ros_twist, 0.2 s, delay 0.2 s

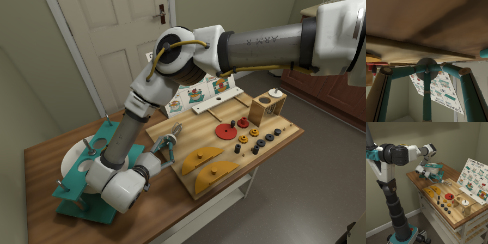R 508 -256 40, 12 -91 -39, 88 -8 46, 4, tips 0 -7 199, 7 4 199, -8 5 199. Base. Camera 216 132 616, 35 -62 -70, -89 -45 -5

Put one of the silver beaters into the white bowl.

twist: {linear: {x: -0.002, y: 0.001, z: 0.187}, angular: {x: 0.00, y: 0.00, z: 0.00}}
gripper: {position: 0.011}
thumb: {thumb_x: 0.000, thumb_y: 0.005, thumb_z: 0.000}
index: {index_x: 0.000, index_y: 0.000, index_z: 0.000}
middle: {middle_x: 0.006, middle_y: -0.006, middle_z: -0.006}
cmd_vel: {linear: {x: 0.000, y: 0.000}, angular: {z: 0.00}}
